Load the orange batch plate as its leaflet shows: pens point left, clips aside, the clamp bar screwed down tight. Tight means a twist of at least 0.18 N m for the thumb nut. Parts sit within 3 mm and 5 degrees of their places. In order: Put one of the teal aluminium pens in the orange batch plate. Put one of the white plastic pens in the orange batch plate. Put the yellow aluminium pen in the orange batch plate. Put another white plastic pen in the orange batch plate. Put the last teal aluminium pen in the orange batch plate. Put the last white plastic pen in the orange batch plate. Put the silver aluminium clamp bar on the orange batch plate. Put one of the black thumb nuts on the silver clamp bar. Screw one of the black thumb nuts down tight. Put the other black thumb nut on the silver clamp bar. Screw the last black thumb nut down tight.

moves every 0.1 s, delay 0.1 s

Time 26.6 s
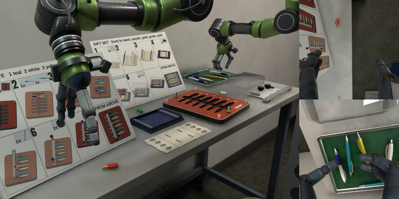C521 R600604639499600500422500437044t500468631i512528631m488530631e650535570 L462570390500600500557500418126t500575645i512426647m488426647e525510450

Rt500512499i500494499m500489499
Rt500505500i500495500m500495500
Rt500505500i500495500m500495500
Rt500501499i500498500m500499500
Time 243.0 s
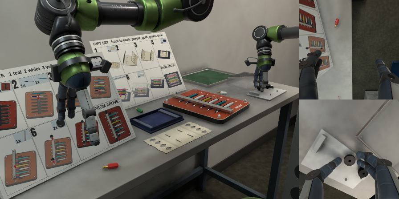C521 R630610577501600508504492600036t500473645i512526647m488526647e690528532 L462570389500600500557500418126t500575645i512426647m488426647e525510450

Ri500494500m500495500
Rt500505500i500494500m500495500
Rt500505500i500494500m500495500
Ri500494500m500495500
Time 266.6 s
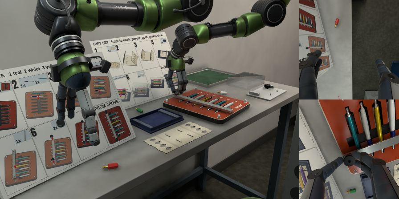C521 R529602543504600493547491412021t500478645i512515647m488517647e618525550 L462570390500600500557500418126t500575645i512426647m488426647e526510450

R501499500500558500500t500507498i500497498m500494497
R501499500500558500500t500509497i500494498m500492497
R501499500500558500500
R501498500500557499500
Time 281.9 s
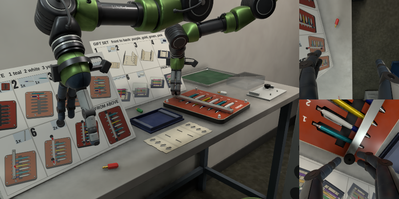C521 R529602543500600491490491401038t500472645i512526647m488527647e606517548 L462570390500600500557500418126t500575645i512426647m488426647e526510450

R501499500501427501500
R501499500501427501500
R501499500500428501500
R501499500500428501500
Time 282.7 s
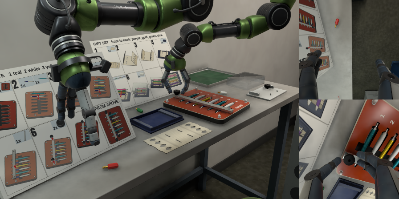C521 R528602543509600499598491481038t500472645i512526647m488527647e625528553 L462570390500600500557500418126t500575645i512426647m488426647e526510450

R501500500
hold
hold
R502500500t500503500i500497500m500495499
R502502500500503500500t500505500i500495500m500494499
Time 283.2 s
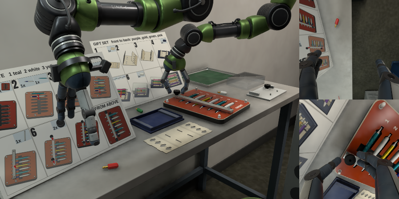C521 R528602543508600500599492488038t500472645i512526647m488527647e625529554 L462570390500600500557500418126t500575645i512426647m488426647e526510450

R503502501500518500500i500495500
R503501501500536500500t500505500i500495500m500495500
R502500501500550500500t500505500i500495500m500496500
R502499500500557501500i500495500m500496500
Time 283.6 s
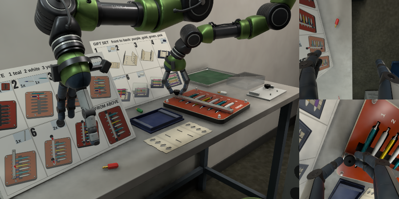C521 R529603543509600498594491467026t500478645i512521647m488520646e625528553 L462570390500600500557500418126t500575645i512426647m488426647e526510450

R501499500501560501500t500502500i500495500m500495500
R501498500501561501500t500499500i500495500m500495500
R501499501501561500500i500495500m500495500
R502498501501561500500t500502499i500499499m500499499
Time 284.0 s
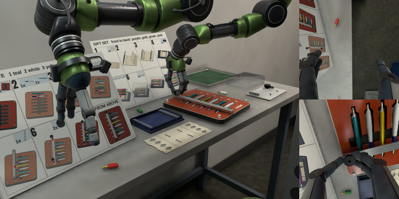C521 R529603543505600493556491418021t500478646i512516647m488517647e619526550 L462570389500600500557500418126t500575645i512426647m488426647e526510450

R501498501501561500500t500507498i500498499m500497498
R501498501501561500500t500510497i500496498m500494497
R501498500500561500500i500494498m500492497
R502498500500561500500
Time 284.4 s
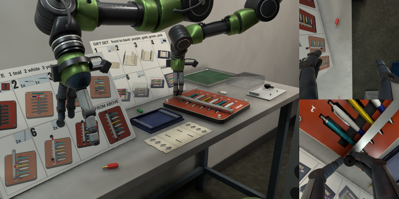C521 R529603543500600492495492400019t500481645i512516647m488518647e610520548 L462570390500600500557500418126t500575645i512426647m488426647e526510450

R502498500500561500500
R502498500500561500500
R501498500500561500500
R501498500499561500500
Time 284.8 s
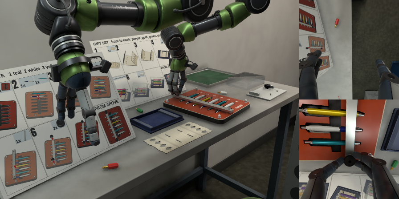C521 R529603543494600494436492424019t500481645i512515646m488517646e601512548 L462570389500600500557500418126t500575645i512426647m488426647e526510450

R501498499499561500500
R501497499499561500500
R501498499499561500500
R501498499499561500500
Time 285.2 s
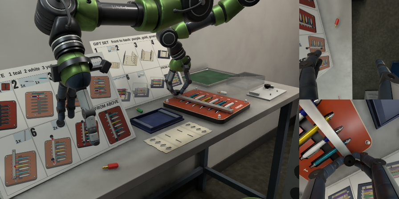C521 R529603543491600499403491478019t500480645i512515646m488517646e594506550 L462570390500600500557500418126t500575645i512426647m488426647e526510450

R501498499499561500500
R501498499499561500500
R501498499498561501500
R502498499498561501500
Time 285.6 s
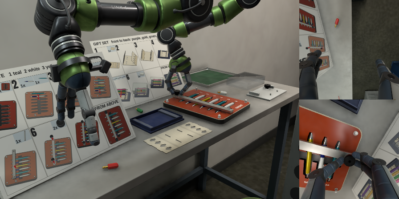C521 R529603543493600505409491541019t500480645i512515646m488517646e595508553 L462570390500600500557500418126t500575645i512426647m488426647e526510450

R502498499498561501500
R502498500499562501500
R501498500499562501500
R500498500499562501500
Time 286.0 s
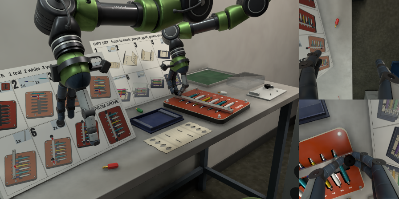C521 R529603543496600508453491588019t500480645i512515646m488517646e604516557 L462570390500600500557500418126t500575645i512426647m488426647e526510450

R500498499499561502500
R500499499499561502500
R500499500499561502500
R500499500499562502500
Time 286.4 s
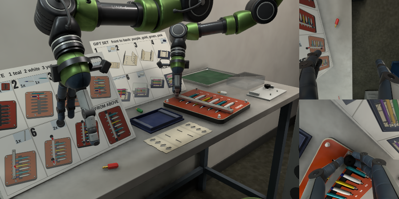C521 R529603543502600510516490598019t500481645i512515646m488517646e614523558 L462570390500600500557500418126t500575645i512426647m488426647e526510450

R501499500499562502500
R501499500499561502500
R501499500499561502500
R500499500500558502500
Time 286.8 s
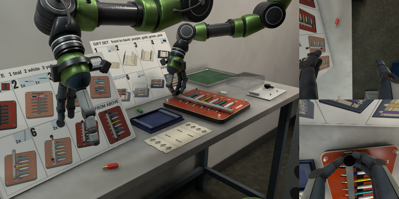C521 R529603543507600507572490568018t500480645i512515646m488516646e622527557 L462570390500600500557500418126t500575645i512426647m488426647e526510450

R500498499500543502500
R500498499500525502500
hold
hold
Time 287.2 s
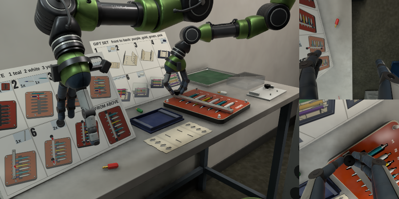C521 R529603543508600503595491531018t500480645i512515646m488516646e625529555 L462570390500600500557500418126t500575645i512426647m488426647e526510450

hold
hold
Rt500506498i500496498m500495498
R500498499500497501500t500502500i500498500m500498500
R501497499500480500500t500499500i500501500m500501500
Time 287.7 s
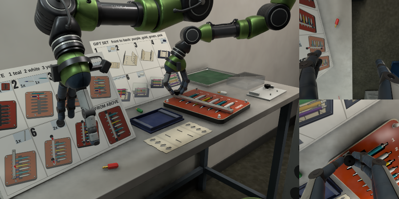C521 R529603543508600503595491529019t500480645i512515646m488517646e626529555 L462570390500600500557500418126t500575645i512426647m488426647e526510450

R501497499500459500500t500498500i500502500m500502500
R501497499500443500500t500496500i500503500m500503500
R501498499499435501500t500496500i500504500m500504500
R501498499499432501500t500493500i500509500m500507500
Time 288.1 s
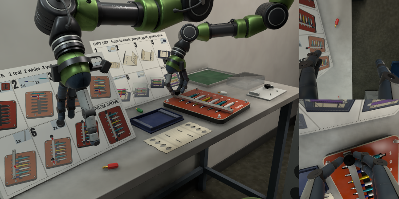C521 R529602543507600507576490564024t500477645i512518647m488519646e624528556 L462570389500600500557500418126t500575645i512426647m488426647e526510450

R501498499499431501500t500496500m500506500
R501498499499430500500m500505500
R501498498499430500500
R502497499499431499500
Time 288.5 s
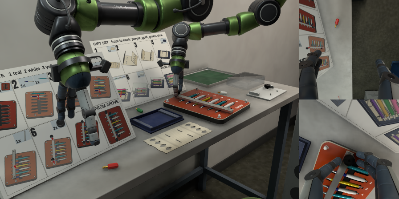C521 R529602543500600510513490599036t500473645i512526647m488525647e617525558 L462570390500600500557500418126t500575645i512426647m488426647e526510450

R502498499499431499500
R502498500499431499500
R502498500499431499500
R503498500500431499500
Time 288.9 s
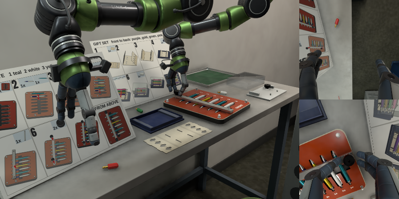C521 R528602543494600507443491581037t500473645i512527647m488526647e605517557 L462570390500600500557500418126t500575645i512426647m488426647e526510450

R503498500500431499500
R503498500500431499500
R503498500500435499500
R503498499500452499500
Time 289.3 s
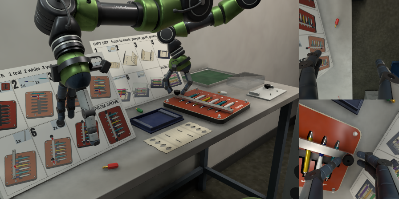C521 R528602543491600501403491521037t500473645i512527647m488526647e595508554 L462570390500600500557500418126t500575645i512426647m488426647e526510450

R504498500500472499500
hold
R503498500
hold
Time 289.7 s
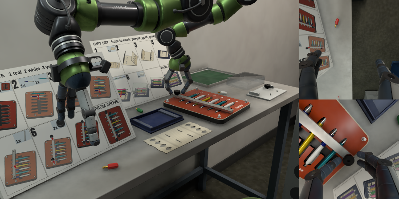C521 R529602543492600498401492489037t500473645i512527647m488526647e592505551 L462570390500600500557500418126t500575645i512426647m488426647e526510450

hold
R502499500t500504500i500495500m500496500
R503500500500502501500t500505500m500495500
R503500500500514501500i500495500m500495500
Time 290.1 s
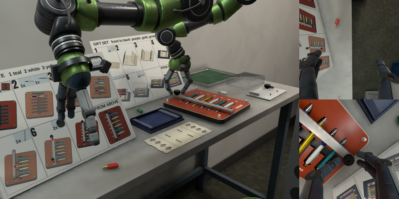C521 R529602543492600498401492488033t500474645i512525647m488525647e592504551 L462570390500600500557500418126t500575645i512426647m488426647e526510450

R503500499500527500500t500505500i500495500m500495500
R503499499500538500500t500505500i500495500m500495500
R502498499500543500500t500502500i500495500m500495500
R502498500500546500500t500499500i500495500m500495500
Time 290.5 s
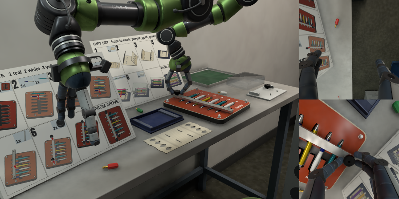C521 R529603543492600501402492515023t500479646i512519647m488519647e593506552 L462570390500600500557500418126t500575645i512426647m488426647e526510450

R501498500500546500500i500495500m500495500
R501499499499546500500i500495500m500500499
R502500499499546500500t500502499i500499499m500498499
R502500499499547500500t500505498i500498498m500496498
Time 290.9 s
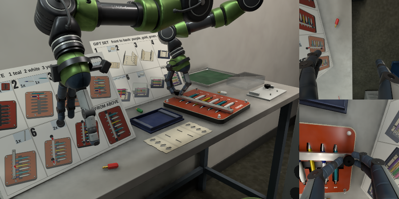C521 R528602543493600505421492560021t500477646i512514647m488518647e598511555 L462570390500600500557500418126t500575645i512426647m488426647e526510450

R502500499500547500500t500508498i500496498m500492498
R501499499500546501500t500509497i500494498m500491497
R501499500500546501500t500508498
R501499500499546501500t500507498
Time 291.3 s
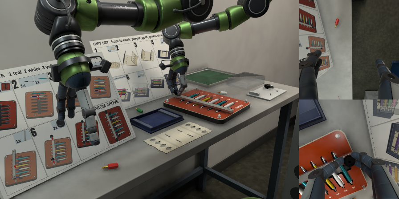C521 R528603543496600508459491591018t500480645i512513646m488518647e605517557 L462570390500600500557500418126t500575645i512426647m488426647e526510450

R501499500499544501500
R501499499499533500500
R502499499
R502499499
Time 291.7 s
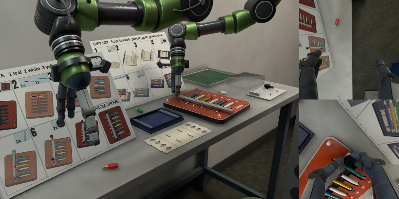C521 R528603543500600508502492600018t500481645i512513646m488518647e612522558 L462570390500600500557500418126t500575645i512426647m488426647e526510450

hold
hold
hold
R502499499500511501500
R502499499500522501500
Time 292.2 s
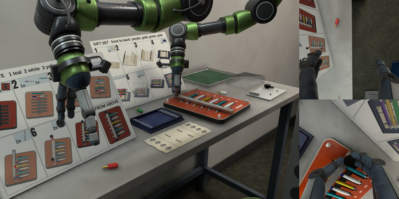C521 R528603543500600508506492600018t500481645i512514646m488518647e613523558 L462570390500600500557500418126t500575645i512426647m488426647e526510450

R502499499500532500500
R502499499500535500500
R502499499500537500500
R501499499500537501500
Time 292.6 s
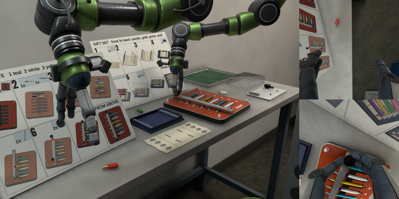C521 R528603543502600508533492594018t500481645i512514646m488518647e617525558 L462570390500600500557500418126t500575645i512426647m488426647e526510450

R501499499500538501500
R502499499500538501500
R502499499501538500500
R502499499501537500500
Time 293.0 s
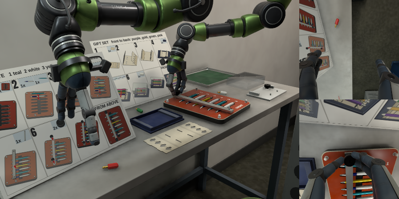C521 R528603543505600506567492574018t500481645i512514646m488518647e622527557 L462570390500600500557500418126t500575645i512426647m488426647e526510450

R501499500501537500500
R501499500500536501500
R501499499500527501500
R501499499
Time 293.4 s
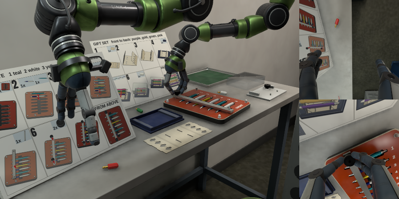C521 R528603543508600504590492542018t500481645i512514646m488517647e625529556 L462570390500600500557500418126t500575645i512426647m488426647e526510450

hold
hold
hold
hold
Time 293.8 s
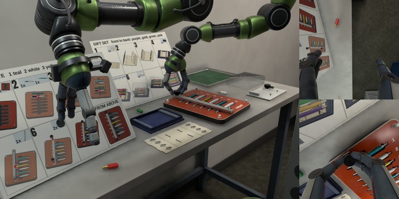C521 R528603543507600502596492529018t500481645i512514646m488517647e626529555 L462570390500600500557500418126t500575645i512426647m488426647e526510450

Rt500504499i500495499m500493498
R501499499501496500500t500501500i500498500m500498500
R501499499501479500500t500499500i500501500m500501500
R502499499501459500500t500498500i500502500m500502500
R502499498501442500500t500497500i500503500m500503500
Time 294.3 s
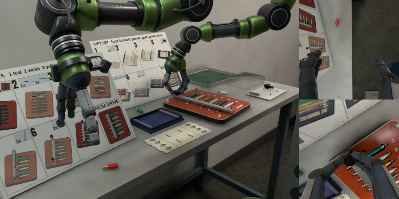C521 R529603543507600503594492533020t500480645i512514647m488518647e626529556 L462570390500600500557500418126t500575645i512426647m488426647e525510450

R501499499500434500500t500496500i500504500m500505500
R501499498499431500500t500492500i500510500m500507500
R501499499499430500500
R502499499499430500500t500498500
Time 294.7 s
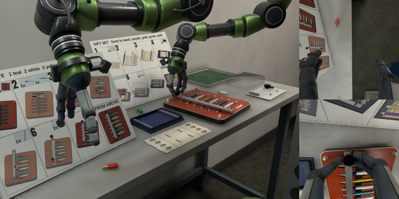C521 R529603543505600508556490582029t500475645i512520647m488523647e621527557 L462570389500600500557500418126t500575645i512426647m488426647e526510450

R502498498499430500500
R502498498499431500500
R502498499499431500500
R502498500499431499500
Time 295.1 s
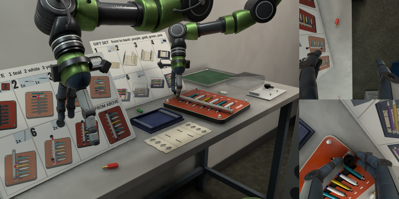C521 R529603543498600509485491598037t500472645i512526647m488526647e611521558 L462570390500600500557500418126t500575645i512426647m488426647e526510450

R503498500500434499500
R505498501500451498500
hold
R504498501500488499500
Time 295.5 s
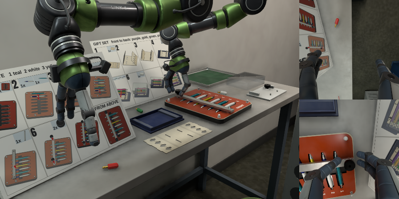C521 R528603542493600505425491566037t500473645i512526647m488526647e600513556 L462570389500600500557500418126t500575645i512426647m488426647e526510450

hold
hold
hold
hold
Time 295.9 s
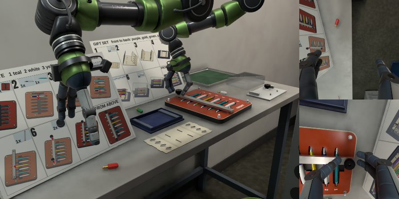C521 R529602543493600504418492557037t500473645i512526647m488526647e599511555 L462570390500600500557500418126t500575645i512426647m488426647e526510450

hold
hold
hold
hold
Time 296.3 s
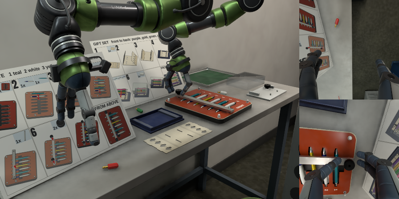C521 R529602542493600504418492557037t500473645i512526647m488526647e598511555 L462570390500600500557500418126t500575645i512426647m488426647e526510450

hold
R502499500
hold
hold
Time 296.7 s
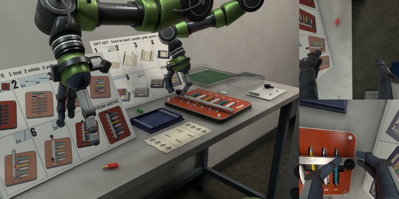C521 R529602542493600504419492557037t500473645i512526647m488526647e598511555 L462570390500600500557500418126t500575645i512426647m488426647e526510450

R503498501499505499500
R504496503499510499500
R507497506498514498500
R510498509498514498500
